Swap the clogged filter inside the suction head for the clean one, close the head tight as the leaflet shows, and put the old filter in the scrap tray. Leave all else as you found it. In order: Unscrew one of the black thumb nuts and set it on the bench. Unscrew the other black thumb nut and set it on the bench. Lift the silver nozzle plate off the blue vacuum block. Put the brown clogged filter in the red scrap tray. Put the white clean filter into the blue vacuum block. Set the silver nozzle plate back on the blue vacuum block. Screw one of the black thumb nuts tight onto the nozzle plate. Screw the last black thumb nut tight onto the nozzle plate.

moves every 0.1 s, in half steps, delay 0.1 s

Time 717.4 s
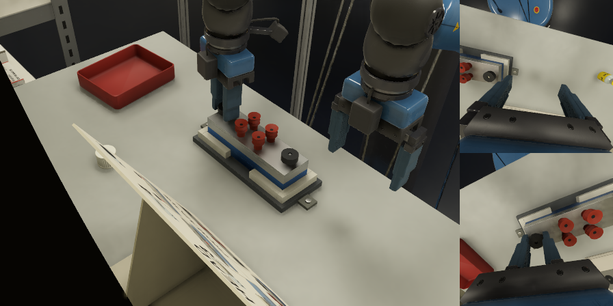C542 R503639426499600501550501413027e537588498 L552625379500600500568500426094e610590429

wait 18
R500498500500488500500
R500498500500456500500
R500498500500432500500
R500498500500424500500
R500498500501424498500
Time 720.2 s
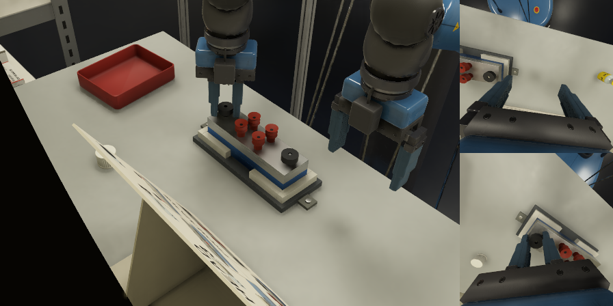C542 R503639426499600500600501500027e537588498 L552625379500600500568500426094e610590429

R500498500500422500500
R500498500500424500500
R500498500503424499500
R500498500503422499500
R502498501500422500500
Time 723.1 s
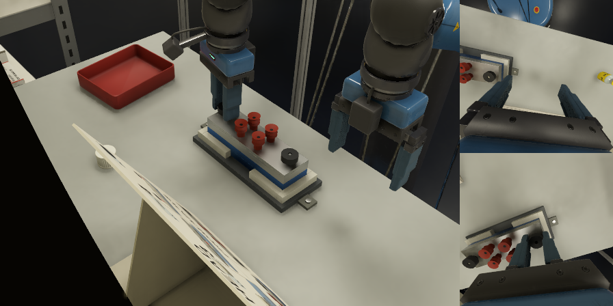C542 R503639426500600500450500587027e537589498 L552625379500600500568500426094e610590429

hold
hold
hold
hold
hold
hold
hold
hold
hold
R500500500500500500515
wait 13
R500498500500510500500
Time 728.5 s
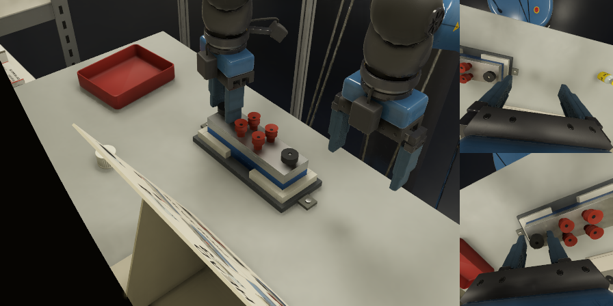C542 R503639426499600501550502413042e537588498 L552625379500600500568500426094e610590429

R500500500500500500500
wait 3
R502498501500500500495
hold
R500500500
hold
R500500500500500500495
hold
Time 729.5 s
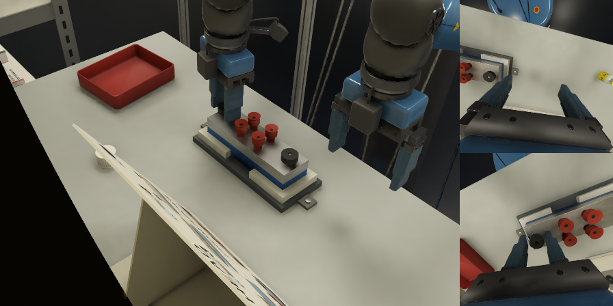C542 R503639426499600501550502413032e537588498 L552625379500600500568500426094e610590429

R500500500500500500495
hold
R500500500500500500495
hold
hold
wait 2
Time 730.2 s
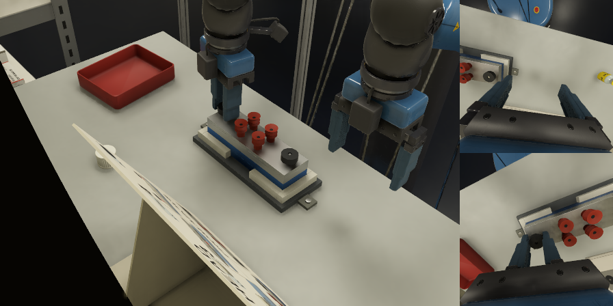C542 R503639426499600501550502413027e537588498 L552625379500600500568500426094e610590429

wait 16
R500498500500488500500
R500498500500456500500
R500498500500432500500
R500498500500424500500
R500498500500424500500
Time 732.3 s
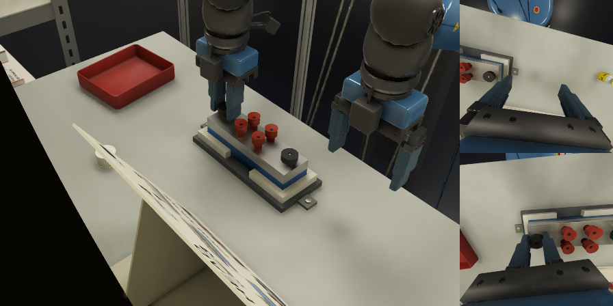C542 R503639426499600501578502437027e537589498 L552625379500600500568500426094e610590429

R500500500503424499500
R500500500503422499500
R500500500500422500500
R500500500500422500500
R500500500500424500500
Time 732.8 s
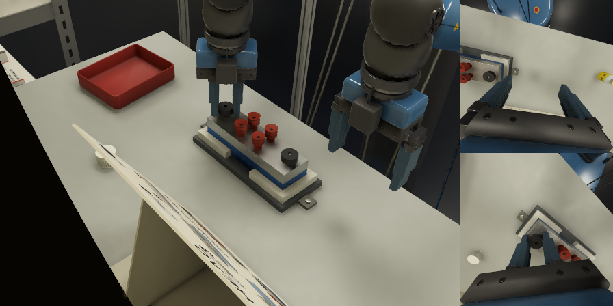C542 R503639426499600501600501507027e537588498 L552625379500600500568500426094e610590429

R500500500500424500500
R500498500500422500500
R500498500501422498500
R500500500501424498500
R500500500500424500500
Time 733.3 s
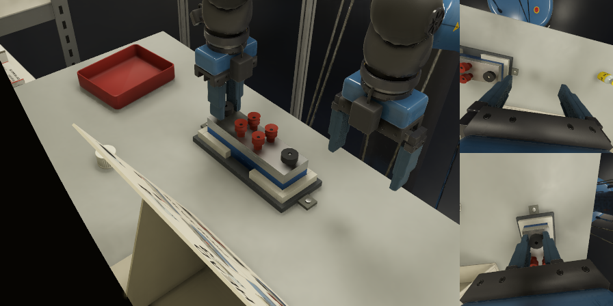C542 R503638426499600500574501568027e537589498 L552625379500600500568500426094e610590429

R500500500500422500500
R502500501500422500500
R502498501500424500500
R500498500502424501500
R501500498502422501500
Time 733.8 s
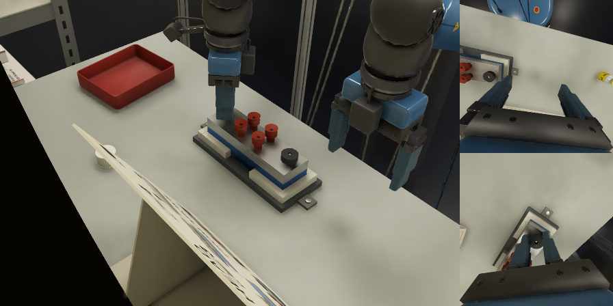C542 R503638426499600500501500600027e537589498 L552625379500600500568500426094e610590429

R501500498500422500500
R500500500501436498500
R500498500501466498500
hold
hold
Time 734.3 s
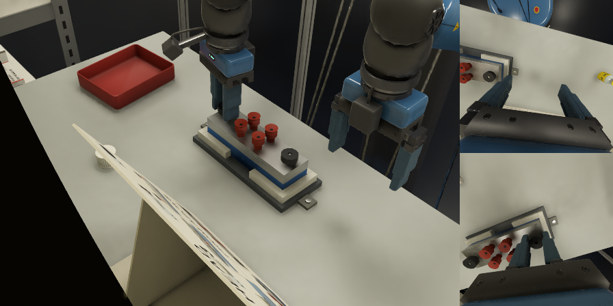C542 R503638426500600501450499587027e537588498 L552625379500600500568500426094e610590429

R500500500500500500500
hold
R500498500
hold
R500498500
R500496500
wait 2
R500498500
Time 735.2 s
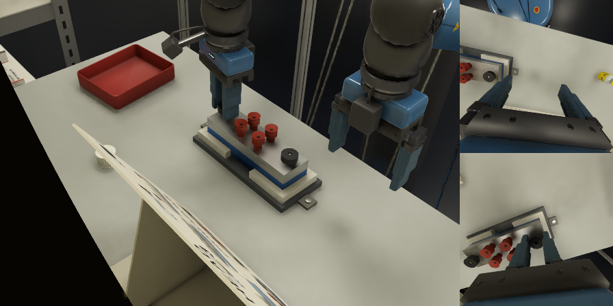C542 R503638426500600501450499587027e537588498 L552625379500600500568500426094e610590429

hold
R500496500
hold
hold
R500498500
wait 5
R500494500500500500490
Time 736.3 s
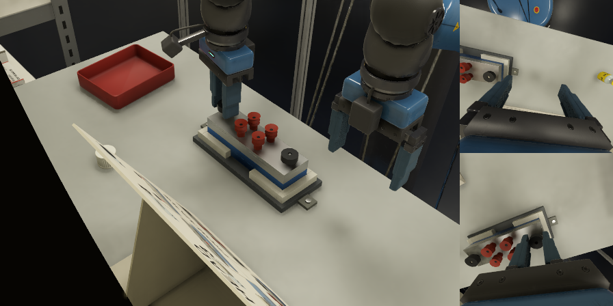C542 R503637426500600501450499587027e537588497 L552625379500600500568500426094e610590429

R500490500
R500486500
R500482500
R502480501
R502480501500502500500
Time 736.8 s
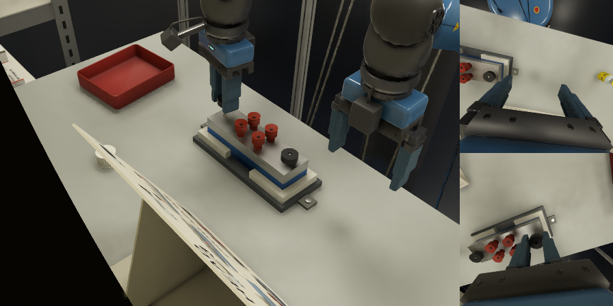C542 R503634426500600501450499587027e536588497 L552625379500600500568500426094e610590429

R499478502500508500500
R497476503500516500500
R492478508500520500500
R488484512500524500500
R484490517500526500500
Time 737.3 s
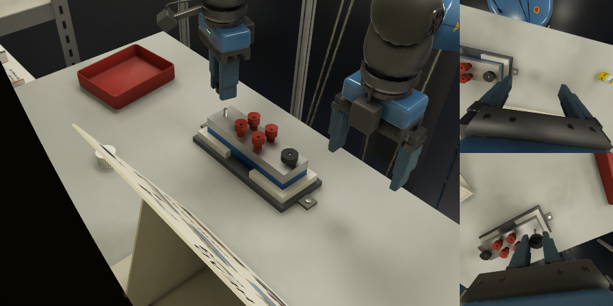C542 R502628427500600500462500592027e536588497 L552625379500600500568500426094e610590429

R483496521500528500500
R484502523500528500500
R483504525500528500500
R480506526502530501500
R479506524502530501500
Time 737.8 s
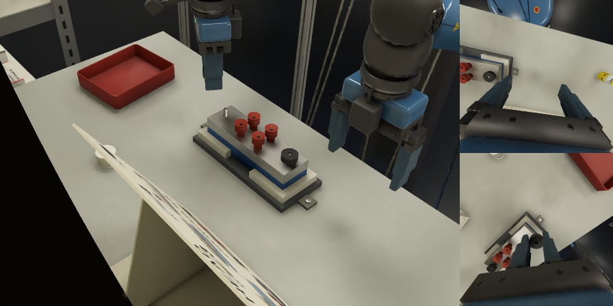C542 R497627432500600500485500599027e536589500 L552625379500600500568500426094e610590429

R475504522500532500500 L497500503
R475504522500532500500 L492498508500500500495
R477504525500532500500 L487498510
R478504527499532502500 L483496510500500500490
R478504526499532502500 L479498513
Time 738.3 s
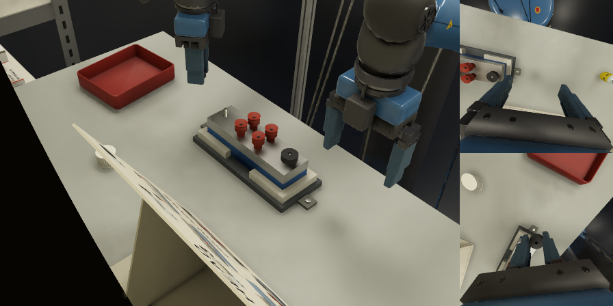C542 R490629440500600500519500598027e536589502 L550625380500600500568500426094e610590429

R477506525500532500500 L478500517500500500486
R477508525500532500500 L478500517
R479510524500532500500 L475498518500500500480
R480514522500532500500 L474496521
R483518519500530500500 L475496524500500500487
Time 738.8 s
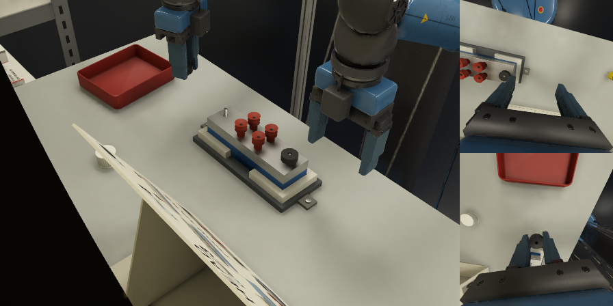C542 R484631447500600500549500587027e536589505 L544625385500600500568500426075e607589428

R490524513500530500500 L474498521
R495528507502530501500 L472498521500500500495
R498528504501528503500 L474498521
R502528501499526502500 L475498522502502501494
R500528500498526499500 L474498520
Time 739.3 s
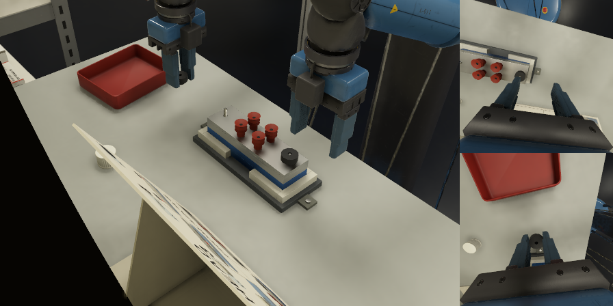C542 R482638449500600500570500572027e537590506 L537624390501600500568499426063e603589428

R500526500500526500500 L473500519499500502496
R500524500500524500500 L473504517
R500524500500522500500 L476506516500500500495
R498522499500516500500 L483512515
R498520499500508500500 L489518511500500500497
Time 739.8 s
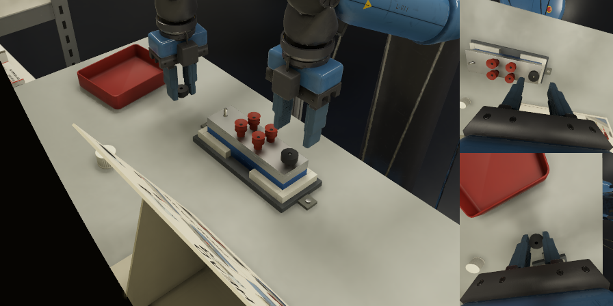C542 R482646449500600500586500552027e537590507 L529625396500600500567500426048e600588427

R500518500 L496522505
R502516501 L497520501
R502514501 L498518499
R500512500 L498512499
R500506500 L500506500
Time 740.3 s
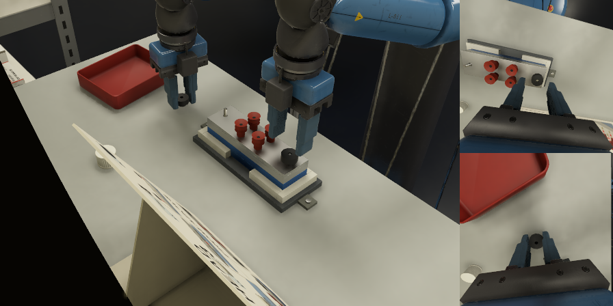C542 R482651449500600500587500550027e537590507 L528631397500600500567499426045e600588428

L500502500500500500503
hold
hold
hold
L500498500500500500497
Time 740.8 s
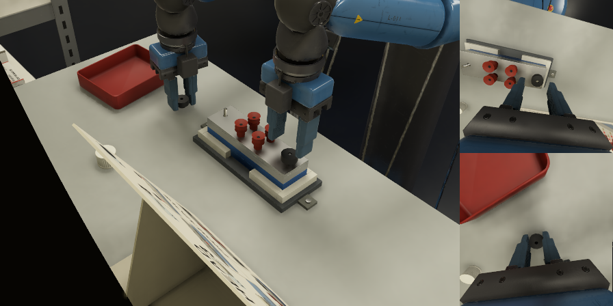C542 R482651449500600500587500550027e537590507 L528632397500600500567499426048e600588428

hold
L500500500
hold
hold
R500500500
R499504502
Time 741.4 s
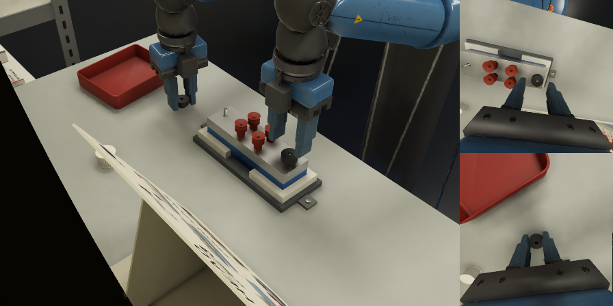C542 R482652449500600500587500550027e537590507 L528632397501600500567499426043e600588428

R499506502
R500504500
R501504498
hold
hold
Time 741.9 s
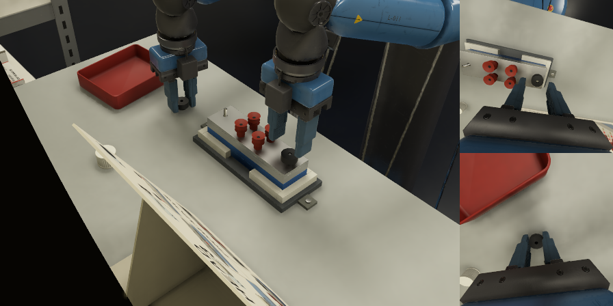C542 R482653449500600500587500550027e537590507 L528632397501600500567499426043e600588428

R500500500
R500502500
R502502501
R502502501
R500502500
hold
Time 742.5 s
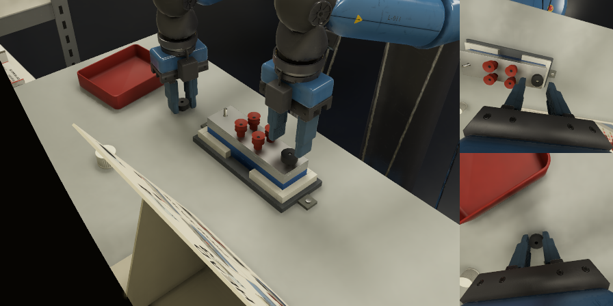C542 R482653449500600500587500550027e537590507 L528632397501600500567499426043e600588428

R500500500
R499502502
hold
hold
R500502500
R501504498
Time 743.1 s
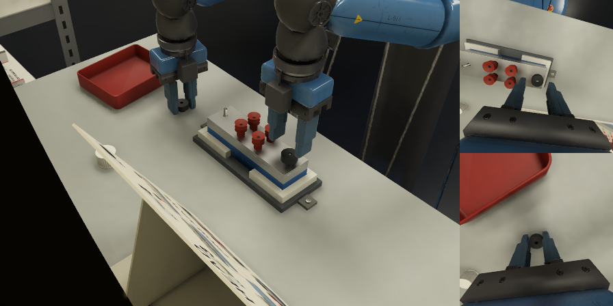C542 R482654449500600500587500550027e537590507 L528632397501600500567499426043e600588428

R500500500
hold
hold
hold
hold
hold
